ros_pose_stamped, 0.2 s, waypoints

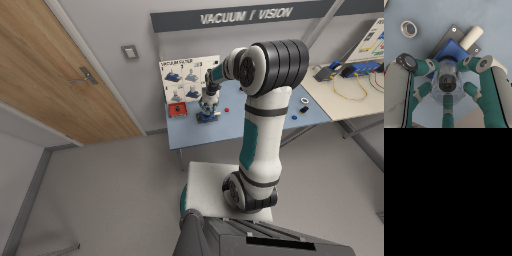R 558 124 100, 0 -1 -100, -100 -2 0, 54, tips 0 -36 146, 33 -10 146, 20 28 147, -20 28 146, -33 -11 146. Camera 9 193 785, 50 4 -87, 8 -100 0
pose: {position: {x: 0.5579, y: 0.1243, z: 0.1004}, orientation: {x: 0.713, y: -0.701, z: 0.002, w: 0.003}}
gripper: {position: 0.0542}
thumb: {thumb_x: 0.0000, thumb_y: -0.0356, thumb_z: 0.1462}
index: {index_x: 0.0329, index_y: -0.0104, index_z: 0.1461}
middle: {middle_x: 0.0205, middle_y: 0.0282, middle_z: 0.1468}
ring: {ring_x: -0.0204, ring_y: 0.0283, ring_z: 0.1465}
little: {little_x: -0.0335, little_y: -0.0112, little_z: 0.1461}

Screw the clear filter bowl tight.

pose: {position: {x: 0.5578, y: 0.1242, z: 0.1006}, orientation: {x: 0.714, y: -0.700, z: 0.002, w: 0.003}}
thumb: {thumb_x: 0.0000, thumb_y: -0.0357, thumb_z: 0.1461}
index: {index_x: 0.0332, index_y: -0.0108, index_z: 0.1464}
middle: {middle_x: 0.0202, middle_y: 0.0286, middle_z: 0.1460}
ring: {ring_x: -0.0203, ring_y: 0.0285, ring_z: 0.1467}
little: {little_x: -0.0337, little_y: -0.0111, little_z: 0.1463}
